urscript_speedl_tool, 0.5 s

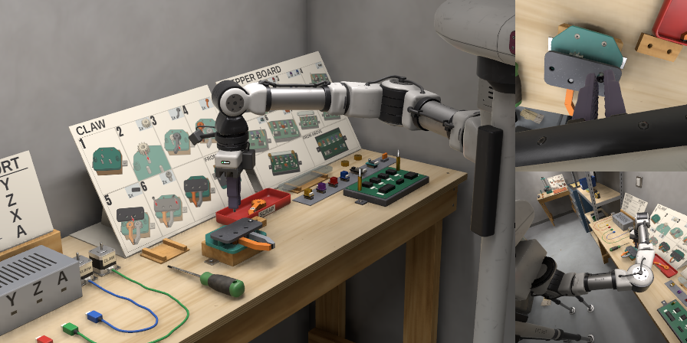R -69 687 1672, 0 100 0, 22 0 98, 9. Camera 796, -1 35 94, 100 3 0

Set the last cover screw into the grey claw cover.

speedl(in_tool([0.026, -0.123, 0.036, 0.01, 0.00, -0.52]), a=5)
rq_move(255)
